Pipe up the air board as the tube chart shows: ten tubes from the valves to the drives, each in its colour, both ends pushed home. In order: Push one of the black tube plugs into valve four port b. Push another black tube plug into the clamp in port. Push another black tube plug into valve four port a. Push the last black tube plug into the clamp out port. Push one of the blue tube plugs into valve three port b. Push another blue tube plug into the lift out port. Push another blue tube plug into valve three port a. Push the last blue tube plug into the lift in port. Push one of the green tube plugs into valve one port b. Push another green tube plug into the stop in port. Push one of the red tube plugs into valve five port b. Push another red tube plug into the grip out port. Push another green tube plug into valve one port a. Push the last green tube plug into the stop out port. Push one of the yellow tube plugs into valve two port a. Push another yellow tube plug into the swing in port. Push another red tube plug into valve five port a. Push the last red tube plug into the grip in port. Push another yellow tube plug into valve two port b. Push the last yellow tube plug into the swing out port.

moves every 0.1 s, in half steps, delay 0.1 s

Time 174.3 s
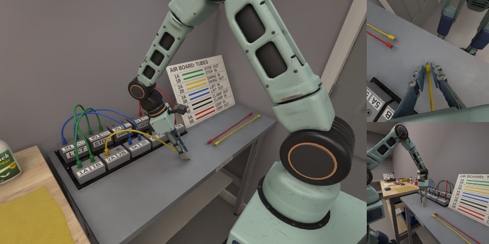C531 R504615396548588502502501400020e519487364

R502514500500502500500
R502510500
hold
hold
R500500500500500502480
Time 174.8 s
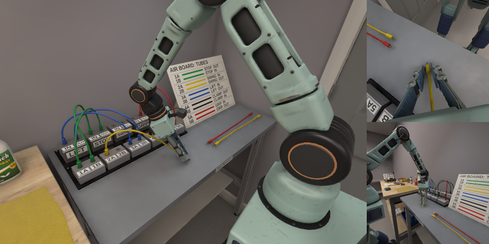C531 R505618396548588502501501400020e518489366

R500500500
hold
hold
hold
hold
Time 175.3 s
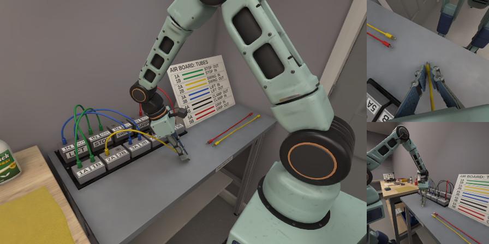C531 R505618396547588501501501400011e518488366

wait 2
R491474502
R480444506501500504500
R466422513502500511500
R452414520499500514500
R438410529498500518500
